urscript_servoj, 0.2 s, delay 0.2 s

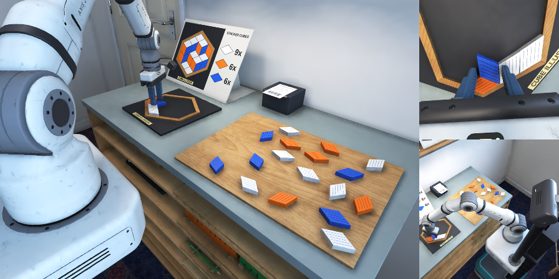R joints -43 53 85 0 42 103, 514 421 39, 0 0 -100, -87 -49 0, 41. Torso joints 530. Base. Camera 36 -431 466, 55 63 -54, 74 -67 -2
servoj([-0.7481, 0.9237, 1.4802, 0.0013, 0.7378, 1.8025])
rq_move(159)
set_torso([0.530])
set_base([0.000, 0.000, 0.0000])

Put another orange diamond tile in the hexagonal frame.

servoj([-0.7276, 0.8509, 1.5402, 0.0019, 0.7501, 1.7816])
rq_move(150)
set_base([0.000, 0.000, 0.0001])
